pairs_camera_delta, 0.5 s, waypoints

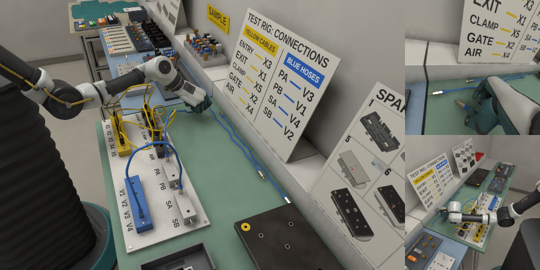R -17 -101 1059, 9 55 83, 96 19 -23, 9, tips 17 30 106, 18 64 108, 7 44 74, -10 40 66, -22 39 59. Base. Camera 1480, 0 -77 -64

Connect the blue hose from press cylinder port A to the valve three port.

position x=+0 y=+4 z=+12 rotation rx=-19.6 ry=-4.2 rz=+5.0 grip=+1 index index_x=+0 index_y=+0 index_z=+0 middle middle_x=+0 middle_y=+0 middle_z=+0 ring ring_x=+0 ring_y=+0 ring_z=+0 little little_x=+0 little_y=+0 little_z=+0 | base forward=+0 left=+0 turn_left=+0.0
